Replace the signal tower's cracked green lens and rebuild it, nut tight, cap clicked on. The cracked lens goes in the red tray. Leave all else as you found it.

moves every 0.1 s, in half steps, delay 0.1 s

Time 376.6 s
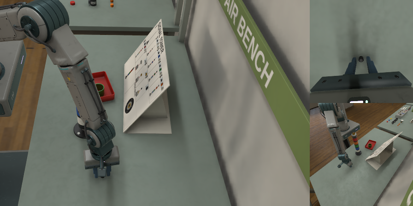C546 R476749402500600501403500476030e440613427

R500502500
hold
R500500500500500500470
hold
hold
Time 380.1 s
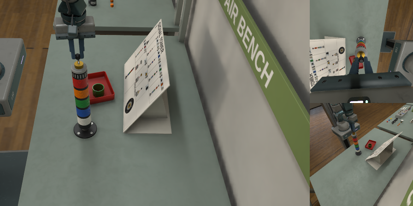C546 R453661453500600501403500476015e376562463

hold
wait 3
R502502499
R504504498
R503508497
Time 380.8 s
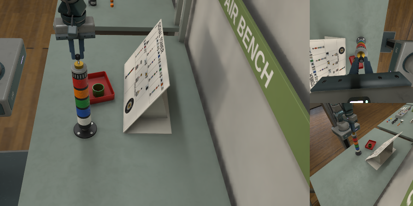C546 R453662453500600501403500476015e376562463

R501510497
R500510500
R500510500
R502512499
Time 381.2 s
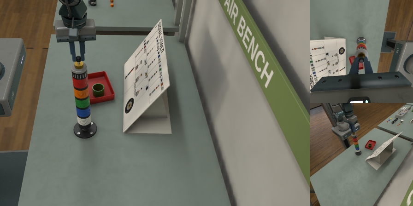C546 R453663453500600501403500476015e377562463

R502510499
R501510497
R501512497
R501514497
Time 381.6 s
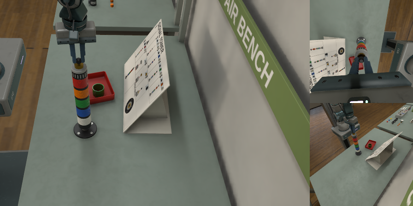C546 R453665453500600501403500476015e379562463

R502500499
R503500497
hold
hold
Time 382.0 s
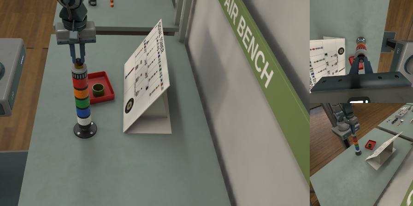C546 R453665453499600501403500476015e379562463

hold
hold
R502500499500500500500
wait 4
R500500500
hold
hold
hold
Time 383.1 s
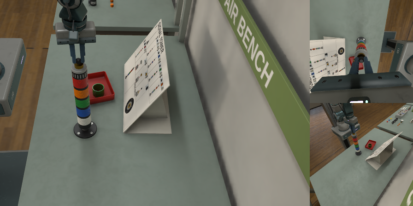C546 R453665453500600501403500476015e378562463

R500500500500500500525
hold
hold
hold
R502494499
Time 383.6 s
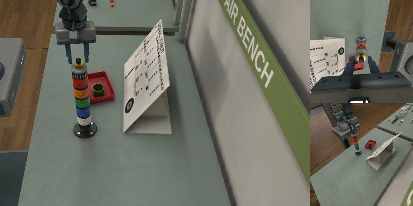C546 R453665453500600501403500476040e378562463

R503482497
R500468496500500500503
R493452499
R479446503500500500512
